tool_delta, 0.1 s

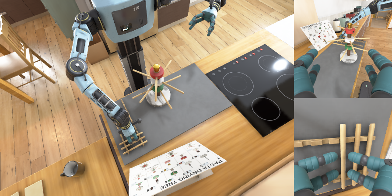R -173 904 224, 13 96 -24, 44 -27 -86, 16, tips 19 -16 110, 19 16 109, -19 16 109, -19 -16 109. L 250 591 757, -59 27 -76, -78 4 62, 100, tips 19 58 131, 19 -58 131, -19 -58 131, -19 58 131. Base. Camera 939, -8 88 47, 100 9 0

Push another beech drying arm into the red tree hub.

R501501522500500500500t500499500i500500500m500501500r500499500 L500500500500500500501t500500500i500500500m500500500r500500500 B500500500
